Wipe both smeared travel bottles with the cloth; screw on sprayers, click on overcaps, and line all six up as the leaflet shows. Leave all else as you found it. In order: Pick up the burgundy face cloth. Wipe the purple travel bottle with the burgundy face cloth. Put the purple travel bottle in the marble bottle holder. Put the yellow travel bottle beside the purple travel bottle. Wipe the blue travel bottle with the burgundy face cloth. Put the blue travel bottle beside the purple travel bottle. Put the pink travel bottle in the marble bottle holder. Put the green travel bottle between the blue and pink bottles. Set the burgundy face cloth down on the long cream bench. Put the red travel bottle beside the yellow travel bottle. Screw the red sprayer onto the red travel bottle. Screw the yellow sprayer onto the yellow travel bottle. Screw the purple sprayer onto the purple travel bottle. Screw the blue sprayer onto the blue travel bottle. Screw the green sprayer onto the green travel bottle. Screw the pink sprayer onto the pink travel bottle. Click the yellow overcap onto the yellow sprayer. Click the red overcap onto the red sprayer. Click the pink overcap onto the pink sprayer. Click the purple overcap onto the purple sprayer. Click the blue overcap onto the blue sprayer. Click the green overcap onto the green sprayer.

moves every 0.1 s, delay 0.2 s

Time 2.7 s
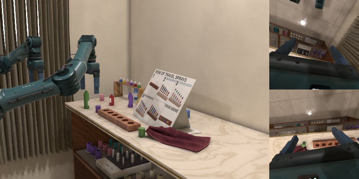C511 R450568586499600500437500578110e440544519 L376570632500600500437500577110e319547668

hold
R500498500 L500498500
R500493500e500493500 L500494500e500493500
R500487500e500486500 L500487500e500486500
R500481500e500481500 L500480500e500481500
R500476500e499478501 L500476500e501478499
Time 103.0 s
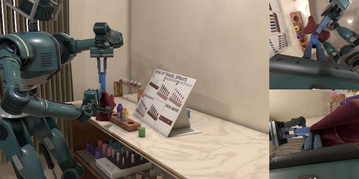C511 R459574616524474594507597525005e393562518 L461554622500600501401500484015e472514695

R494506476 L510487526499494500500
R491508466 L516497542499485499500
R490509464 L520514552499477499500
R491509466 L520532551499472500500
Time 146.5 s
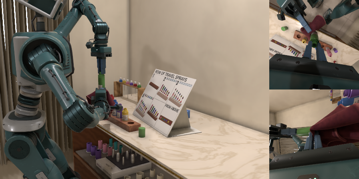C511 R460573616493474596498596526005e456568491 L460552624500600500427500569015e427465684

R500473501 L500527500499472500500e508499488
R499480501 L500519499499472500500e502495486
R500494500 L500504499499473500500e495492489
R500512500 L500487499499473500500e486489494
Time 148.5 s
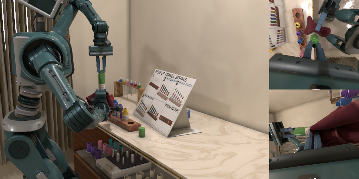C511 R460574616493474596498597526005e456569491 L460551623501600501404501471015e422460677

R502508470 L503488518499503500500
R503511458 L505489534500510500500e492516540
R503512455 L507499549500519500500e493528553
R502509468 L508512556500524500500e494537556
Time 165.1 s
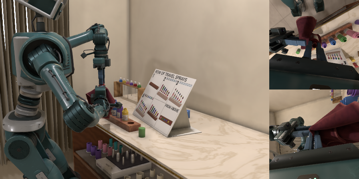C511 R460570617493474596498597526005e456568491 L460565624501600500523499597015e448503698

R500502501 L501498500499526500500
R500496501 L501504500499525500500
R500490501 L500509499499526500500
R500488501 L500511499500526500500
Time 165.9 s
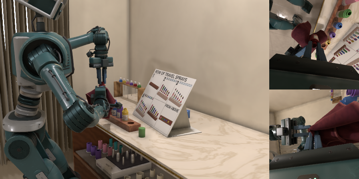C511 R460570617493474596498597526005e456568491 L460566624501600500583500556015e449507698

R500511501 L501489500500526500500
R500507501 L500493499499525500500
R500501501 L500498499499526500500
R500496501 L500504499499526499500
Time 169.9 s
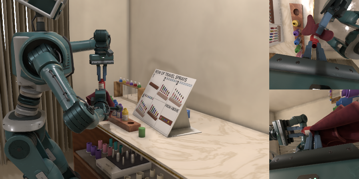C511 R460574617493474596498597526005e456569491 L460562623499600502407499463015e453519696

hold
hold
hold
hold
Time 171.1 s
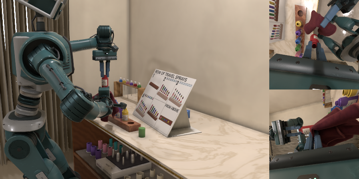C511 R467573606495492600502600508005e456553481 L465557622499600501415499447015e453516695

R536495448475501495500 L517499496500452500500
R541496447474501495500 L518500496500450500500e502490493
R549496448471501495500 L520500497500448500500e501490495
R554497452471500496500 L519501497500448500500e502492493
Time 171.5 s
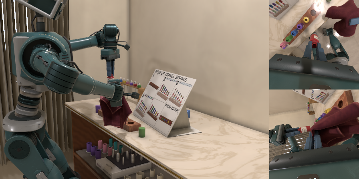C511 R482570584497527596509596473005e446531470 L472556621499600501468500405015e454512692

R560497460471500496500 L519503497500448501500e503494492
R565497469471500496500 L518505496500447501500
R568498480471499496500 L517508497500447500500
R570499489471499496500 L516510497500448500500
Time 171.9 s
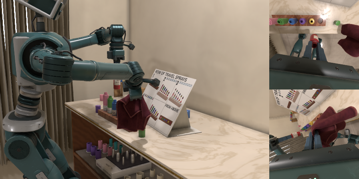C511 R504568564500562579515578439005e448526470 L480556620498600500542501409015e455509690

R571505497471498496500 L515512498500448501500e503499494
R569512503472498496500 L513514498500448501500e503498493
R562526507472498497500 L511515498500448500500e502500496
R552541509471498497500 L509516498500447500500e503502495
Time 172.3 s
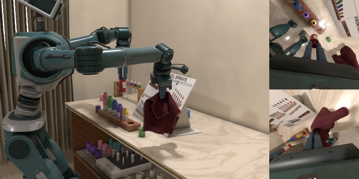C511 R532568558503587548520547414005e470520487 L487560618498600500593502463015e456509687

R535555511475498498500 L508517498500448501500e503504496
R520564512480498498500 L507518498500448501500e503503495
R507569513488498498500 L506518499500447501500e502503497
R499570514494499499500 L505518499500447501500e502502497
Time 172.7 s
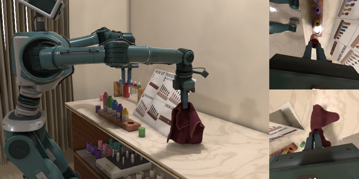C511 R554583561505599513523511403005e487520514 L491567618499600500593501537015e458509685

R494562513 L504518499500448501500e502503497
R493551512500499500540 L504518499500448501500e502504497
R495533508 L503519499500447501500e502506498
L503518499500448501500e502503497
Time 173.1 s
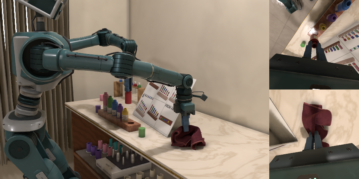C511 R555610565506600502524500403005e490532527 L493575617499600500542501591015e459510683

R499491501 L502519499500448501500
R500473499 L502519499500447501500
R500454499 L501519499500447501500
R499443501 L501519500500448501500e501504499
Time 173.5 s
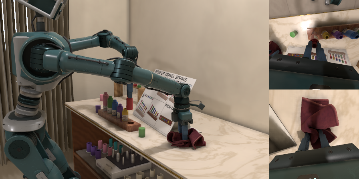C511 R554616567507600502525500403035e490536529 L494583617499600500468500595015e460512682

R499444501 L501519500500447501500e502503496
R500455500 L500519500500448502500e502503496
R500472500 L500513500500462501500
L500505500500483500500
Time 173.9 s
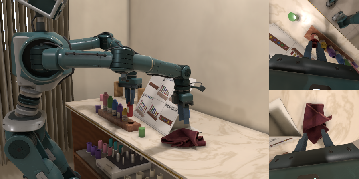C511 R554595567507600502524500403045e490524523 L495591617499600499412499547015e461514680

L500501500
hold
R500500500
hold
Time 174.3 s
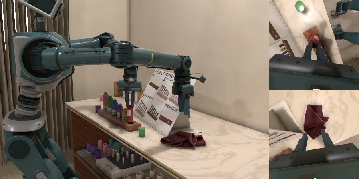C511 R554588567507600502525500403045e490521523 L495595617499600499401499515015e461515680

L501502501
L502509503
L503515505
L502516503
L501515501
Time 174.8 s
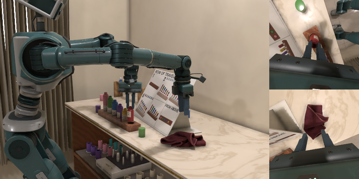C511 R554588567506600502525500403045e490521523 L495597618499600499401499515015e461516680

L500514500
L500511500
L500506500
hold
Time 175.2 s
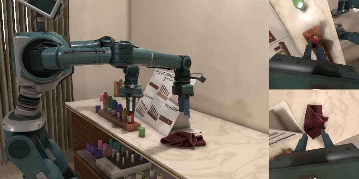C511 R554588567507600502525500403045e490521523 L496603618499600499401499515015e461520680

hold
L500500500500499500517
hold
L500500500500500500500
hold
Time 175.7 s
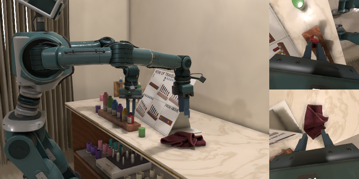C511 R554588567507600502525500403045e490521523 L496604618499600499401499514015e462521679

hold
hold
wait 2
L500487500
L500475500
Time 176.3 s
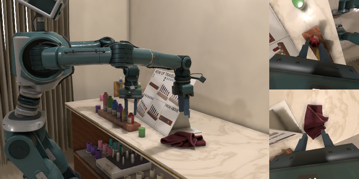C511 R554588567506600502525500403045e490521523 L496604618499600499401499514032e462521679

L500469500
L499473500e497483502
L500483500
hold
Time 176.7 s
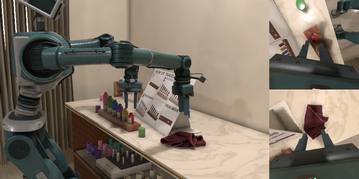C511 R554588567507600502525500403045e490521523 L496594618499600499401499514032e461517681

hold
hold
hold
B498503495
B496509487
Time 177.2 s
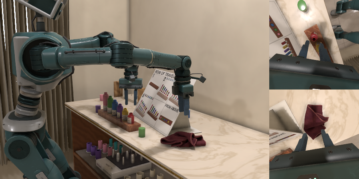C511 R554588567506600502525500403045e490521523 L496592618499600499401499514032e460514681

B493515477
B491521469
B489525461
B487530455
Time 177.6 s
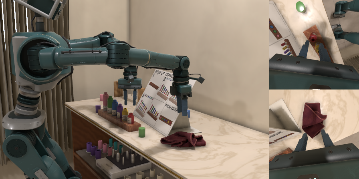C511 R551588564507600502521501402045e485521522 L494592617499600499402499518032e461514681

B485533449
B484536444
B484538442
B484538442
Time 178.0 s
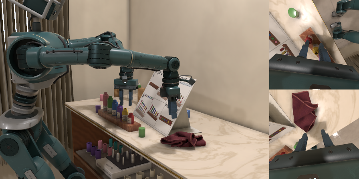C511 R538588555507600501509501400045e468521521 L489592614499600499405499530032e464514682

R500500500499500500500 B484538442
R500500500 B485536445
B486533449
B487529455
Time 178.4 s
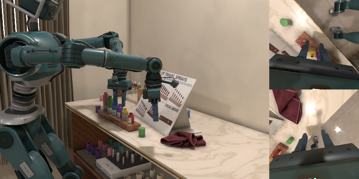C511 R520588545507600500492500400045e445521523 L481592612498600500411499546032e468514682

B489525462
B491519470
B494513479
B496507488
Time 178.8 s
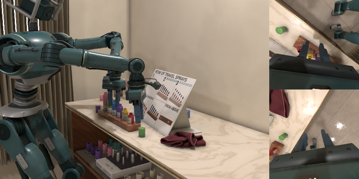C511 R504588539507600498478500402045e427521528 L475592610499600500418499557032e472514682

hold
hold
hold
hold
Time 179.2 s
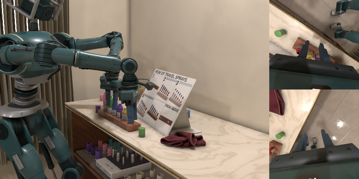C511 R499588537507600498474500403045e421521530 L473592610498600500421499561032e473514682

hold
hold
R500501501
R501504503501498498500
R503509506503495497500
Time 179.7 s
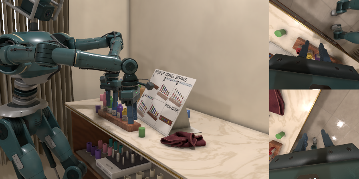C511 R499588537507600498474500403045e422521530 L473592610498600500421499561032e473514682

R504513509504493495500
R505517514505491493500e495505495
R505519518506489490500e494508492
R505521522508487488500e490510490
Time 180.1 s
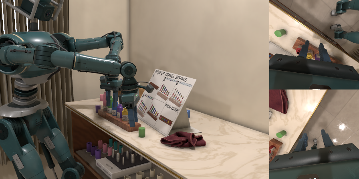C511 R500592540512599503482505402045e421523529 L473592610498600500421499561032e473514682

R504523526509486486500e489514489
R503522530509485485500e488512490
R501520533510485483500e486515489
R498517535511486481500e484515488
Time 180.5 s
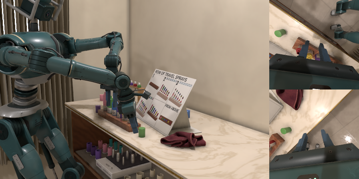C511 R502602550527595517502517402045e417527525 L473592610498600500421499561032e473514682

R494514535511488479500e482514487
R492508535511489478500e482514488
R489503534511491477500e480516488
R486499530509494476500e480516489
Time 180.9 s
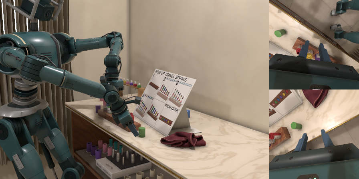C511 R501608565547580538528528408045e411533521 L473592610498600500421499561032e473514682

R482496526507496476500e478514489
R479492522505497476500e478513489
R477488518504499476500e477512490
R475486513502502478500e477511491
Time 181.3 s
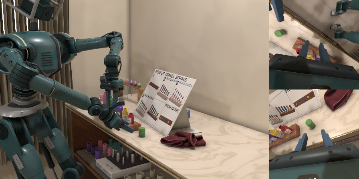C511 R494607577566555551545525414045e403538516 L473591610498600500421499561032e473514682

R475484509502504479500e478510492
R476482505501506481500e480507493
R477483501500507484500
R478484497499508486500
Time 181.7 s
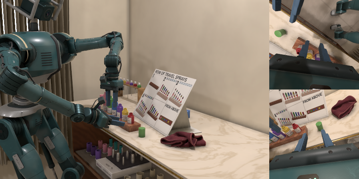C511 R484602581582530549548513413045e394542512 L473592610498600500421499561032e473514682

R481485496499508488500
R483487495499507491500
R486489494499507493500
R489492495499506495500
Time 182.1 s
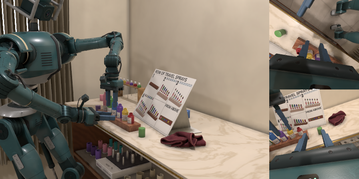C511 R475595580591515539539503408045e387544510 L473592610498600500421499561032e473514682

R493495496500504496500
R496497498
hold
hold
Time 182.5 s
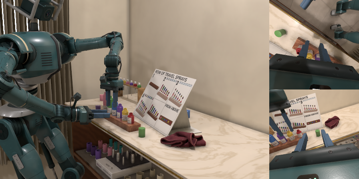C511 R471592578594509532532500405045e383545509 L473592610498600500421499561032e473514682

R507509516500494500500e516503505 L503494517500499500500
R514518532500488500500 L507489535500497500512
R519524544499484500500 L512489552500492500500
R520527547499482501500 L513491561500487500500
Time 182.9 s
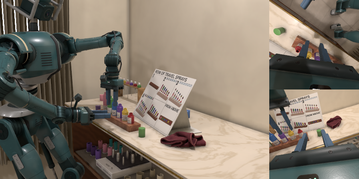C511 R472594582592508537537500407045e384546510 L474590614499600500420499560032e473513684

R522528548500482501500e542515527 L513492565500485500500e489491563
R523526545500484500500e542513531 L513494566501485500500e484493561
R524521539500490500500 L513494567501485500500e479498560
R522517530 L514494567501485500500e474501560
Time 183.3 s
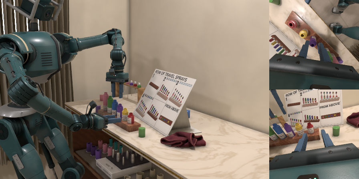C511 R481605602580508559559500419045e401553519 L479586640499600499411500545035e471510709

R514510517 L514494567501485500500e470504556
L514495567501485500500e467507552
L513495566501485500500e464509548
L514495567501485500500
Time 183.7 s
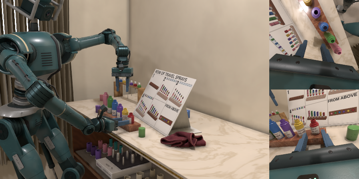C511 R489611612577508564564500423045e412558530 L484584668499600499403500524044e460510734

L514495566501485500500
L514495568501485500500
L513494567500485500500
L514494567501485500500
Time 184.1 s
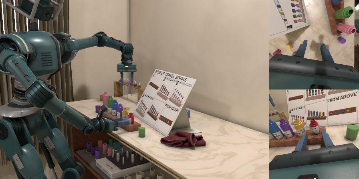C511 R489611612577509563564500423045e412558530 L489582695499600500400499502044e444515752

L515495567501485500500
L515496567501485500500
L514498566501485499500
L513501564501485499500
